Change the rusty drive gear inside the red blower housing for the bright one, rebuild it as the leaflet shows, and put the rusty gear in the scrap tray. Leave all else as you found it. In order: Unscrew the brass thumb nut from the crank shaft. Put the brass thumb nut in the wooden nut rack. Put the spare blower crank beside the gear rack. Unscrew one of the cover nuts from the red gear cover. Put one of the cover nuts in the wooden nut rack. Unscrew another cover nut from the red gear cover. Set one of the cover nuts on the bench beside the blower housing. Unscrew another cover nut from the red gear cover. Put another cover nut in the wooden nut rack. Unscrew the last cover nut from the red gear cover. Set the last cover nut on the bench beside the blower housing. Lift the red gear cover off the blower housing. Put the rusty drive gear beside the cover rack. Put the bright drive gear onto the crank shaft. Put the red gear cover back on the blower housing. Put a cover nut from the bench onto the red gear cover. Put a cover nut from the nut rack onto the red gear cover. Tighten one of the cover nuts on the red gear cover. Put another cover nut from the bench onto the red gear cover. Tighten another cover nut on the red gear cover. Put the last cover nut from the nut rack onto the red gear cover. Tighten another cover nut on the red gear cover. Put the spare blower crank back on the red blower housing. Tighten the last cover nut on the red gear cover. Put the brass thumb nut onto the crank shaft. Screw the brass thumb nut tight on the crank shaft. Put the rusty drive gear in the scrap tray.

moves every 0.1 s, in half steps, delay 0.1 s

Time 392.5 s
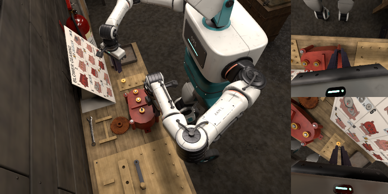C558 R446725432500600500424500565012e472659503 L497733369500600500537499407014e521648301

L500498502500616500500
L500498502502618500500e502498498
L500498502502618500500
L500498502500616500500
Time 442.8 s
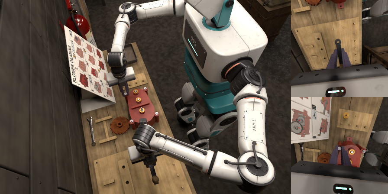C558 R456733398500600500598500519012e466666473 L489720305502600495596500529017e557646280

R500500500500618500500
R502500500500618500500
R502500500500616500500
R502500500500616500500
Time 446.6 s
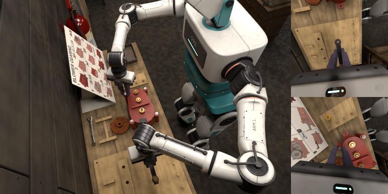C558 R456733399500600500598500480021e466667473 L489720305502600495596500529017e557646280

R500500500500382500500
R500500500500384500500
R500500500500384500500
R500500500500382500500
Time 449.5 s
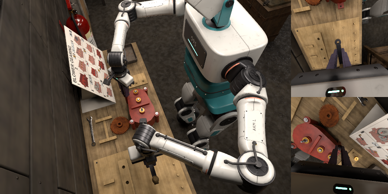C558 R456733399500600500434500575014e466664473 L489720305502600495596500529017e557646280

R500500500500618500500
R500500500500618500500e500498500
R500500500500616500500
R500500500500616500500
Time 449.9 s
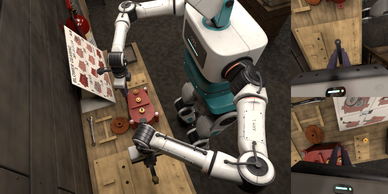C558 R457733399500600500517500599014e466664473 L489720305502600495596500529017e557646280

R500500500500616500500
R500500500500616500500
R500500500500618500500
R500500500498618500500
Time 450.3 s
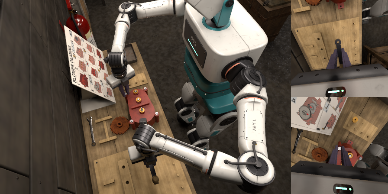C558 R456733398500600500587500550014e466665473 L489720305502600495596500529017e557646280

R500500500498616500500
R500500500500616500500
R500500500500618500500
R500500500500618500500
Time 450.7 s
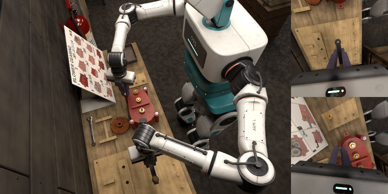C558 R456733398500600500593500464014e466667473 L489720305502600495596500529017e557646280

R500500500500616500500
R502500500500616500500
R502500500500616500500
R502500500500616500500
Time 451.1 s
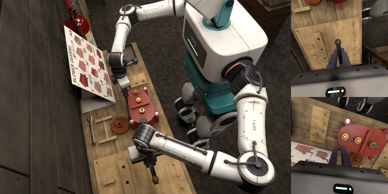C558 R456733399500600500531500405014e466669473 L489720305502600495596500529017e557646280

R502500500500616500500
R500500500500616500500
R500500500500618500500
R500500500500618500500
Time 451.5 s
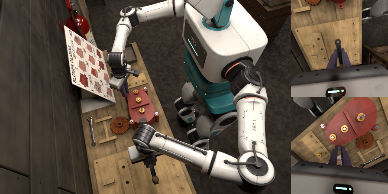C558 R456733399500600500447500415014e467672473 L489720305502600495596500529017e557646280

R500500500500616500500
R500500500500590500500
R500500500500544500500
hold
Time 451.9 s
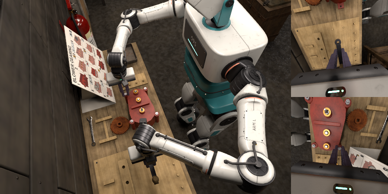C558 R456733399500600500402500480014e468675472 L489720305502600495596500529017e557646280

hold
R500500500500500500515
R500500500500500500507
hold
hold
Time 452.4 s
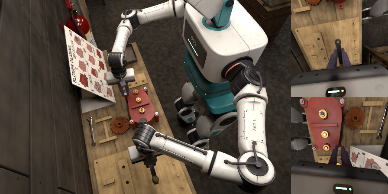C558 R456733399500600500401500485015e468675472 L489720305502600495596500529017e557646280

hold
hold
R500500500500492500500
R500500500500450500500
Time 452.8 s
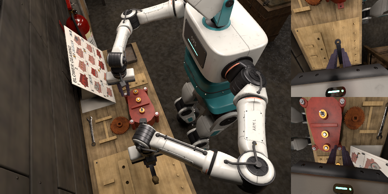C558 R456733399500600500401500485021e468675472 L489720305502600495596500529017e557646280

R500500500500406500500
R500500500500388500500
R502500500500384500500
R500500500500382500500
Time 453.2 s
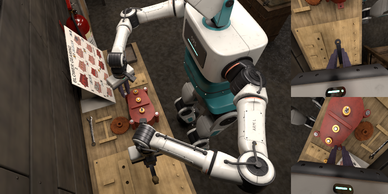C558 R456733398500600500433500426021e467673472 L489720305502600495596500529017e557646280

R500500500500382500500
R500500502500384500500
R500500502500384500500
R500498500498384500500
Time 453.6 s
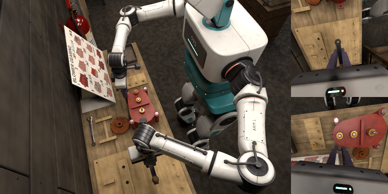C558 R457734399500600500516501401021e467670473 L489720305502600495596500529017e557646280

R500500500500384500500
R500500500500384500500
R500500498500382500500
R500500500500382500500
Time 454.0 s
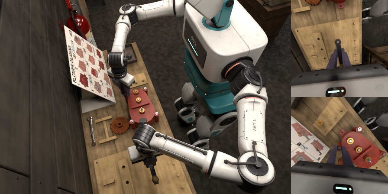C558 R456733399500600500586500449021e466668473 L489720305502600495596500529017e557646280

R500500500500384500500
R500500500500384500500
R500500500500382500500
R500498500500382500500
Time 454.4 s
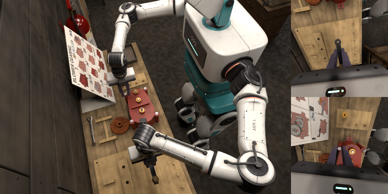C558 R457734398500600500594500535021e466666473 L489720305502600495596500529017e557646280

R500498500500384500500
R500500500502384500500
R500500500502384500500
R500500500500384500500
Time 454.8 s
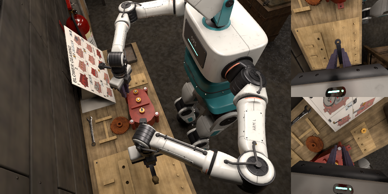C558 R456733398500600500532500595021e466665473 L489720305502600495596500529017e557646280

R500500502500384500500
R500500502500382500500
R500500500500382500500
R500500498500384500500
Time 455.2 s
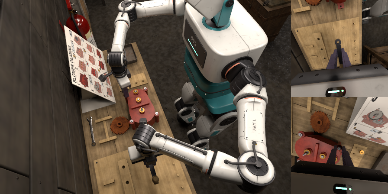C558 R456733399500600500447500585021e466664474 L489720305502600495596500529017e557646280

R502500500502392500500
R502500500502432500500
R500500500500476500500
hold
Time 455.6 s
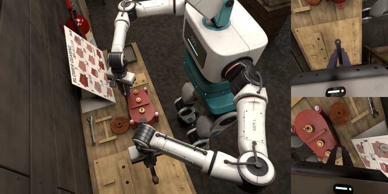C558 R457733398500600500407500537021e466663473 L489720305502600495596500529017e557646280

hold
R500500500500500500479
hold
hold
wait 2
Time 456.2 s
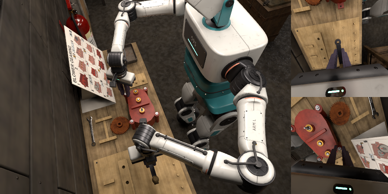C558 R456733399500600500407500536013e466663473 L489720305502600495596500529017e557646280

hold
R500500500500508500500
R500500500500550500500
R500500500500594500500
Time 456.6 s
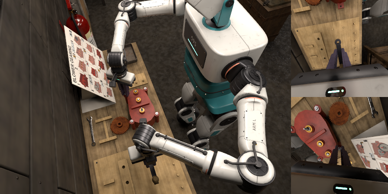C558 R456733399500600500410500543012e466663473 L489720305502600495596500529017e557646280

R500500500500612500500
R500500500500616500500
R500500500500618500500
R500500500500618500500
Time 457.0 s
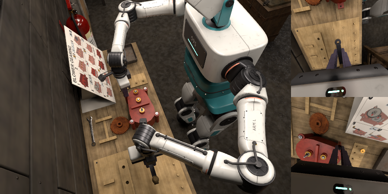C558 R456733399500600500473500596012e466664473 L489720305502600495596500529017e557646280

R500500500500616500500
R500500500500616500500
R500500500500618500500e500500500
R500500500500618500500
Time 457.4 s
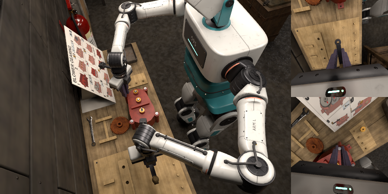C558 R456733399500600500557500582012e466665473 L489720305502600495596500529017e557646280

R500500500500616500500
R500500500500616500500
R500500500500618500500
R500500500500618502500
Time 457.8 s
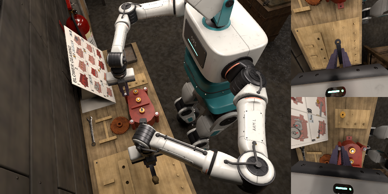C558 R456733399500600500600500508012e466666473 L489720305502600495596500529017e557646280

R500500500500616502500
R500500500500616500500
R500500500500616500500
R500500500500618500500
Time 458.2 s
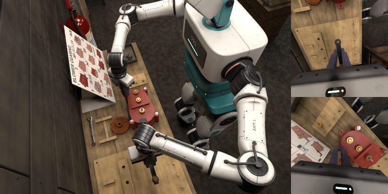C558 R456734399500600500569500428012e466668473 L489720305502600495596500529017e557646280

R500500500500618500500
R500500500500616500500
R500500500500616500500
R500500500500618500500
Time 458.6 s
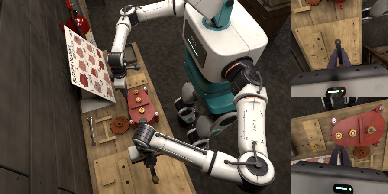C558 R456734399500600500488500401012e467670473 L489720305502600495596500529017e557646280

R500500500500618500500
R500500500500616500500
R500500500500616500500
R500500500500610500500
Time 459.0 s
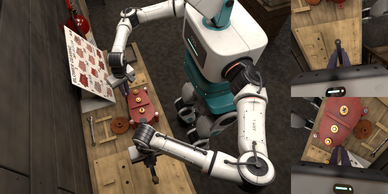C558 R456734399500600500415500447012e467673473 L489720305502600495596500529017e557646280

R500500500500568500500
R500500500500524500500
hold
hold
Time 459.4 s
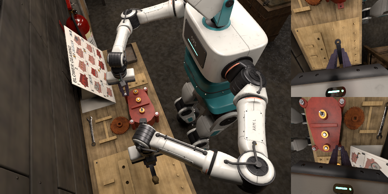C558 R456734399500600500401500486012e468675473 L489720305502600495596500529017e557646280

R500500500500498500514
R500500500500498500509
hold
hold
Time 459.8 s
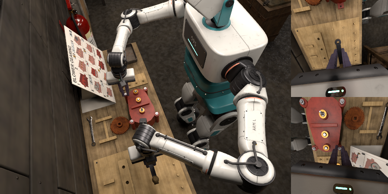C558 R456734398500600500401500486024e468675473 L489720305502600495596500529017e557646280

hold
hold
R502500500500492500500
R502500500500452500500
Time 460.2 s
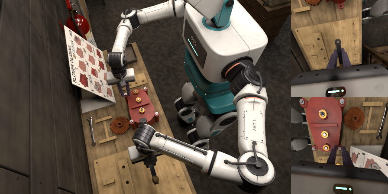C558 R456734398500600500401500485021e468675473 L489720305502600495596500529017e557646280

R500500502502410500500
R498500502500390500500
R500500500500384500500
R500500500500384500500
